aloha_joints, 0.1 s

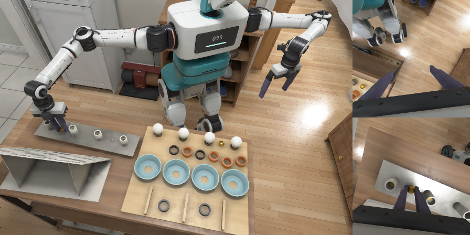R joints 95 118 -105 71 -89 80 154, 118 -749 46, 1 0 -100, 35 94 1, 23. L joints 98 65 -89 129 -82 94 -115, 344 250 162, 0 0 -100, 0 100 0, 128. Torso joints 309. Base. Camera 865 -495 935, -55 25 -79, 37 93 3
[1.710, 1.126, -1.548, 2.253, -1.429, 1.648, -2.008, 1.00, 1.666, 2.051, -1.826, 1.246, -1.550, 1.393, 2.695, 0.18, 0.309, 0.000, 0.000, 0.000]

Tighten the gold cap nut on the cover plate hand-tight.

[1.710, 1.127, -1.548, 2.253, -1.429, 1.648, -2.009, 1.00, 1.659, 2.043, -1.827, 1.236, -1.548, 1.394, 2.744, 0.27, 0.309, 0.000, 0.000, 0.000]
